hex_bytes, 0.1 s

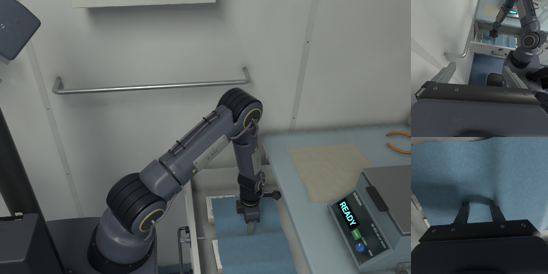R 153 1061 855, 3 100 0, 11 0 -99, 46. L -538 478 893, 75 64 15, 20 0 -98, 110. Camera 1096, 0 62 79, 100 0 0

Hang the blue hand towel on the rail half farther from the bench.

7FE7FF85480080080094F800800800800800800000
